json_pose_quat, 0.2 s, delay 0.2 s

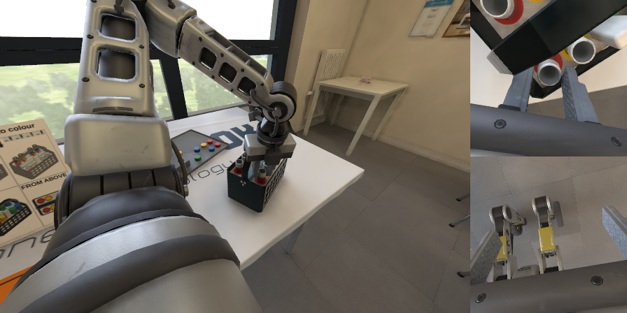R 351 -198 1047, 0 0 -100, 0 -100 0, 110. L 329 317 896, 6 16 -99, 92 -40 -1, 31. Base. Head 58 36. Camera 86 74 1192, 43 69 -59, 85 -53 0
{"right": {"position": [0.351, -0.198, 1.047], "rotation": [0.000, -1.000, 0.000, 0.000], "gripper": 0.110}, "left": {"position": [0.329, 0.317, 0.896], "rotation": [0.050, -0.832, -0.548, -0.071], "gripper": 0.031}, "base": [0.000, 0.000, 0.000], "head": [1.012, 0.627]}

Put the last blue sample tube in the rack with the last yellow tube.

{"left": {"position": [0.329, 0.317, 0.903], "gripper": 0.028}, "head": [1.010, 0.627]}
